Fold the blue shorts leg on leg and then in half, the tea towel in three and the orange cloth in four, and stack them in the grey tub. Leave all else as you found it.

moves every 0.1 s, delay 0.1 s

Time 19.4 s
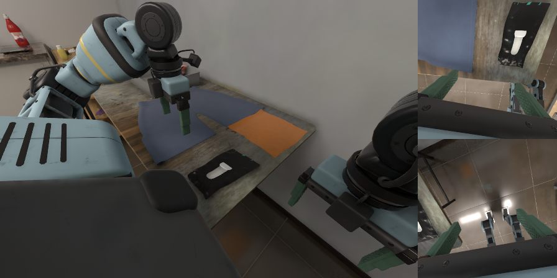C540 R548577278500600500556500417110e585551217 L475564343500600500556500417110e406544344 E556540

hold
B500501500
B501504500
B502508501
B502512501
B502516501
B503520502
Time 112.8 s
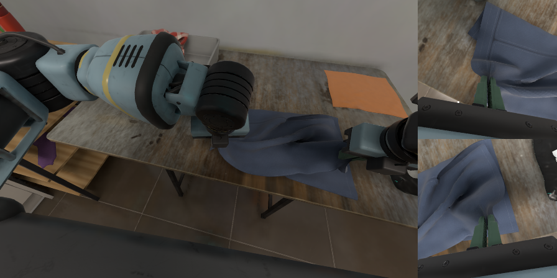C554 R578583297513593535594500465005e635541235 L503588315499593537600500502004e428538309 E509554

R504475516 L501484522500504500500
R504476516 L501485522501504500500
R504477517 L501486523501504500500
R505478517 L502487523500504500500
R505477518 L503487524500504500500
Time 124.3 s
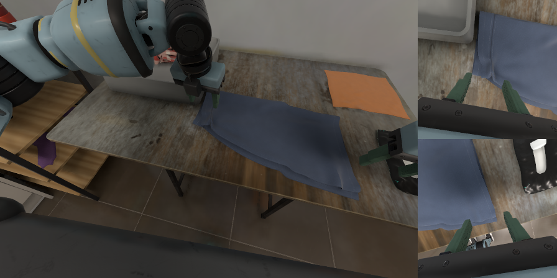C554 R590579287507598520594500465063e639538222 L495579338510596525593500463060e415534307 E509554

hold
R500500500
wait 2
E508496
E532486
E565473
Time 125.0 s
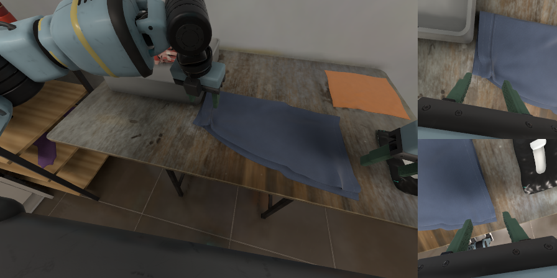C554 R590579287507598519594500465059e639538221 L496579338510596525593500463060e415534307 E509554

E594461
E608455
E602458
E575469
L501500500500500501500
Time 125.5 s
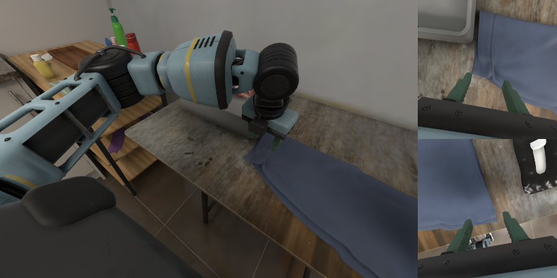C543 R604583239515598514569500428059e620542159 L542583326519596518568500426060e456538333 E535544

hold
L500500500
hold
hold
hold
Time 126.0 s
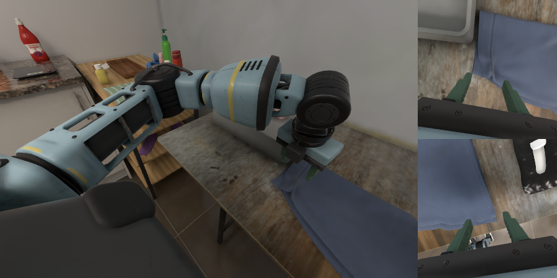C540 R605584223517598512558500418059e609543141 L555584318521597515556501417060e472539337 E543540

hold
L494499507501498499500
L488497514502496497500
L482496521503494496500
L478496526505493496500e470496509
L476495528505493496500
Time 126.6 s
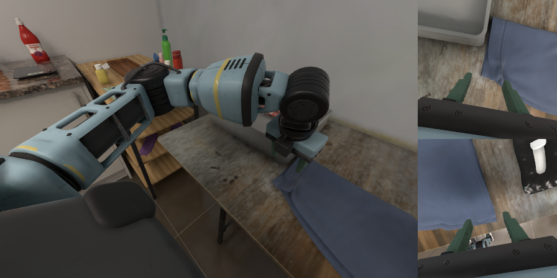C540 R605584223517598512558500418059e609543141 L550583325524595520562501421060e466539340 E543540

L476493528505492496500
L475494529505492496500
L475494529505492496500
L475494528505492496500
L475493528505493496500e470497501
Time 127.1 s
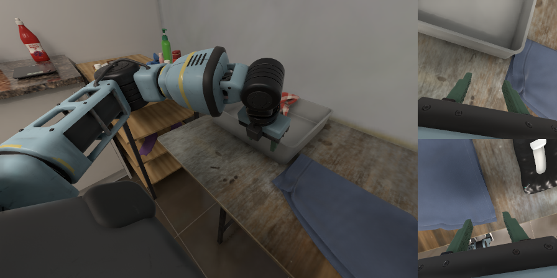C540 R605584223517598512558500418059e609543141 L536579340528590533573503431060e449538343 E543540

L475493528505493495500
L475493528505492495500
L475495528505492496500
L476494528505492496500
L475493528505492496500
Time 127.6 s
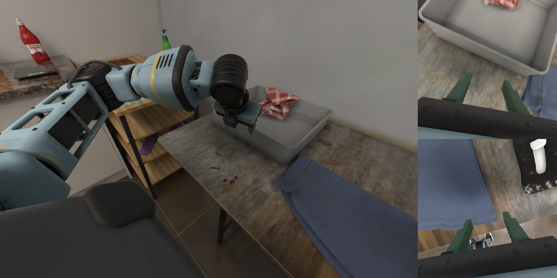C540 R605584223517598512558500418059e609543141 L525577354530585544581502441060e433539343 E543540

L475493527505493496500
L480495522504494496500e478500496
Re500499500 L486497515503496497500e485497496
L493498508e493500498
Le497498499
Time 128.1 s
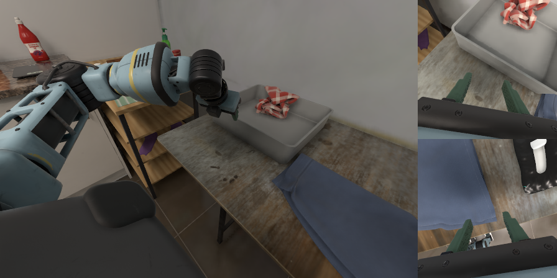C540 R605584223517598512558500418059e609544141 L513573367530579554587500451060e420540341 E543540

hold
hold
hold
hold
B502501498
B506506493
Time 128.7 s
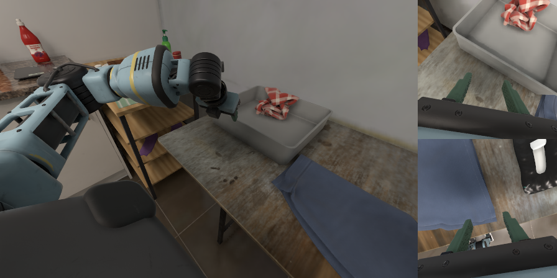C540 R605585223517598512558500418059e609543141 L513574368530579554587500451060e420540341 E543540

B512512486
B518518478
B523523471
B527527466
R500500500 B531530462
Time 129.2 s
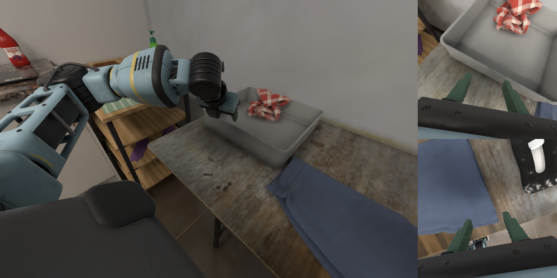C540 R605585223517598512558500418059e609543141 L513574368530579554587500451060e420540341 E543540

B534533458
B535534457
B535534457
B534532458
B531530461
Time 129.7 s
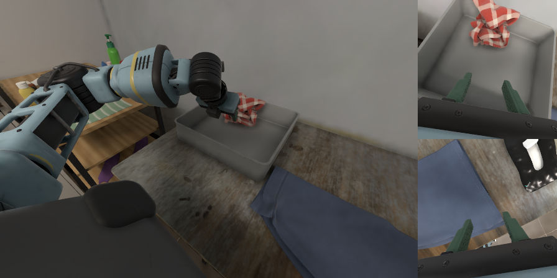C540 R605585223517598512558500418059e609543141 L513574368530579554587500451060e420540341 E543540

B528527466
B524523471
B518518477
B512513484
B506506492
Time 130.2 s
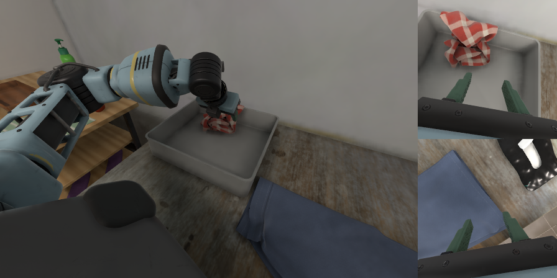C540 R605585223517598512558500418059e609543141 L513574368530579554587500451060e420540341 E543540

hold
hold
hold
hold
hold
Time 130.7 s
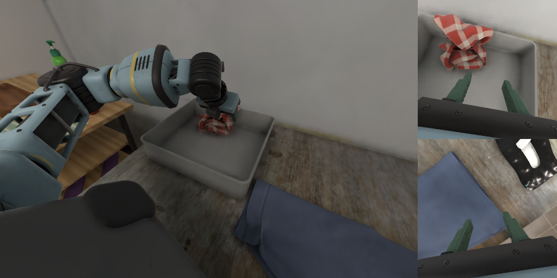C540 R605585223517598512558500418059e609543141 L513574368530579554587500451060e420540341 E543540

hold
hold
E490505
E467516
E443529
E432534
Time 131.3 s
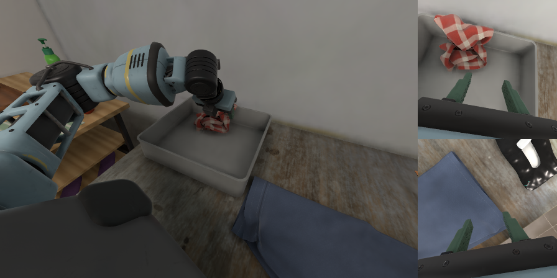C541 R605584227517598513561500421059e612543146 L507574368528579555589500455060e415540338 E541541

E444528
hold
hold
hold
hold
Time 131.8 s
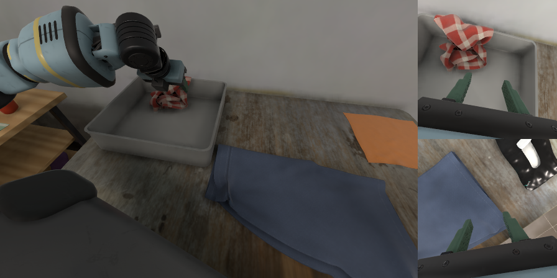C549 R602582256513598516579500439059e630540179 L471571368513579560598500479060e390537315 E526549

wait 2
L499500500500500500497
L495502503498499500500
L489504506496499501496
L483507508494499501500
L479509510493499501495
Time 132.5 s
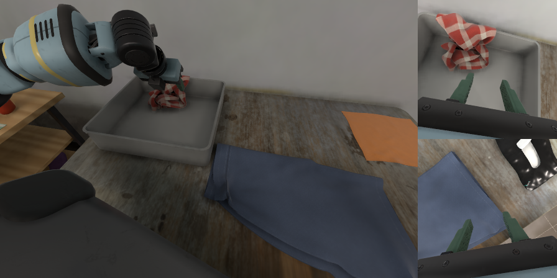C549 R602582257513598516579500439059e630540180 L469572369512581558598500480053e389537314 E526549

L478511512493498501500
L480513513493498501497
L482515513493499502500
L483517513493500502500
L485519513494500501500
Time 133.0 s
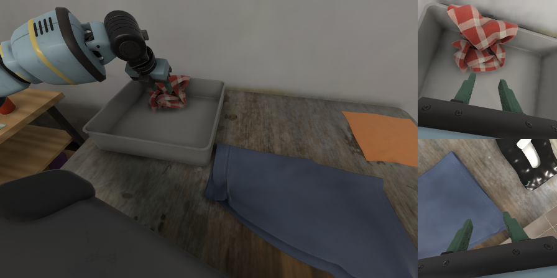C549 R602582257513598516579500439059e630540180 L458578375508588547599500483045e386539312 E526549

L487520513494500501500
L490521513494500501500e503502502
L493522512495501501503
L495523511496502501500
L497525510497502501497
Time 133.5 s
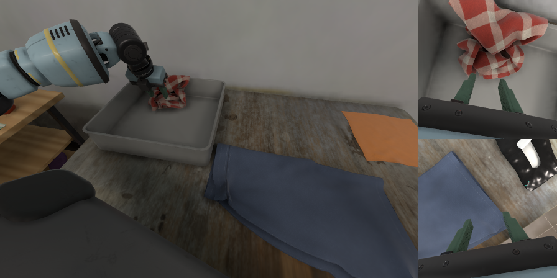C549 R602582257513598516579500439059e630540180 L452588381507592538598500483045e388541313 E526549

L498526508498501501500
L500526505
L501521503
L500514501
L500507500
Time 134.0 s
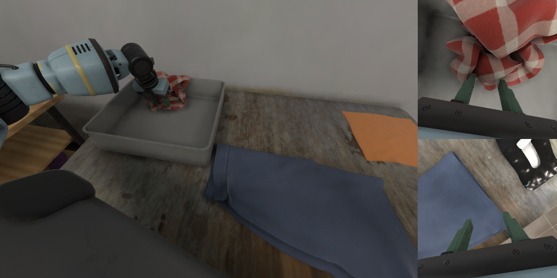C549 R602582257513598516579500439059e630540180 L451602386506594533598501480044e391546315 E526549

hold
hold
hold
L500500500500500500490
L500500500500500500490
L500500500500500499490
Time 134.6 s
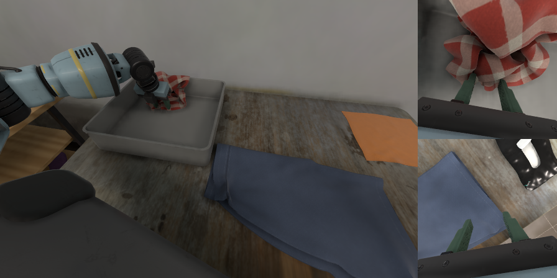C549 R602582257513598516579500439059e630540180 L451604386506594534598501480038e391546315 E526549

L500500500500500499490
L500500500500500500500
L500500500500500500497
hold
hold
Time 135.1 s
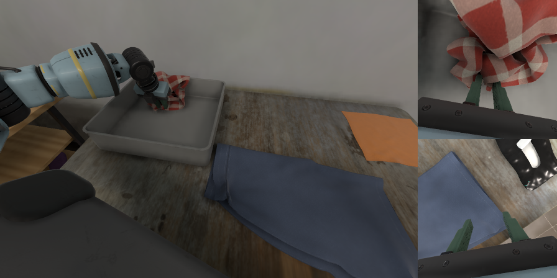C549 R602582257513598516579500439059e630540180 L451604386507594534598500480022e391546315 E526549

L500500500500500500490
L500500500500500500490
L500500500500500500494
L500501500500500500494
L500501500
